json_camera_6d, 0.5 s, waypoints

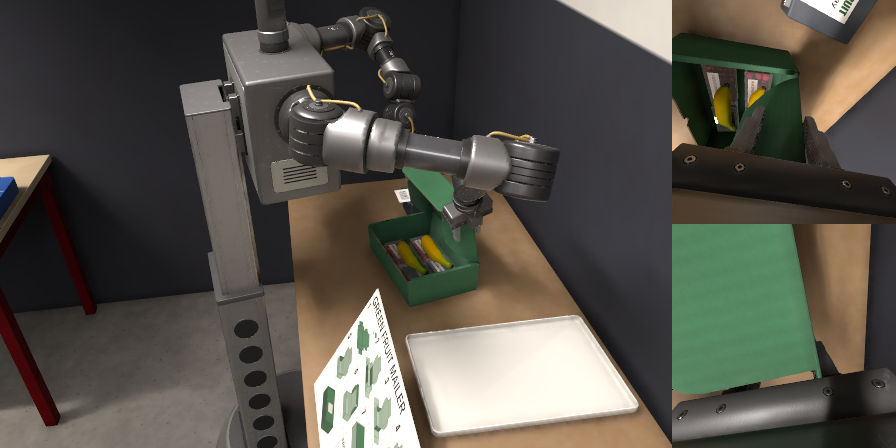R 330 20 1512, 16 57 81, 91 -39 10, 46. L 248 -115 1724, 35 89 30, 92 -39 10, 47. Base. Camera 1835, -5 -83 -55
{"right": {"position": [0.330, 0.020, 1.512], "rotation": [-0.374, -0.720, 0.585, 0.914, -0.395, 0.098], "gripper": 0.046}, "left": {"position": [0.248, -0.115, 1.724], "rotation": [-0.206, -0.244, 0.948, 0.915, -0.391, 0.099], "gripper": 0.047}, "base": [0.000, 0.000, 0.000]}

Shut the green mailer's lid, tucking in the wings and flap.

{"right": {"position": [0.298, 0.042, 1.515], "rotation": [-0.432, -0.687, 0.584, 0.832, -0.554, -0.035], "gripper": 0.046}, "left": {"position": [0.216, -0.092, 1.726], "rotation": [-0.143, -0.277, 0.950, 0.831, -0.555, -0.037], "gripper": 0.046}, "base": [0.000, 0.000, 0.000]}
